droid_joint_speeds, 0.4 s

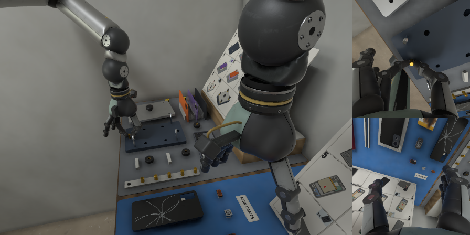R joints 120 47 -123 133 -69 7 82, 398 -220 193, 0 0 -100, 0 100 0, 126, tips 0 -75 145, 23 74 147, 0 74 147, -23 74 147. L joints 91 52 -123 124 -62 -17 -77, 374 253 33, 0 0 -100, 58 -81 0, 7, tips 0 14 145, 23 -82 143, 0 -10 147, -23 -82 143. Torso joints 756. Base. Camera 188 -349 464, 46 71 -53, 82 -57 -5

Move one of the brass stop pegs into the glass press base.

[0.00, 0.00, 0.00, 0.00, 0.00, 0.00, 0.00, 0.00, 0.000, 0.000, 0.000, 0.000, 0.000, 0.000, 0.000, 0.000, 0.000, 0.000, 0.000, 0.000, 0.00, 0.00, 0.00, 0.00, 0.00, 0.00, 0.00, 0.91, 0.000, 0.006, 0.000, 0.000, 0.000, 0.000, 0.000, -0.009, -0.001, 0.000, 0.000, 0.000, 0.000, 0.000, 0.000, 0.000]
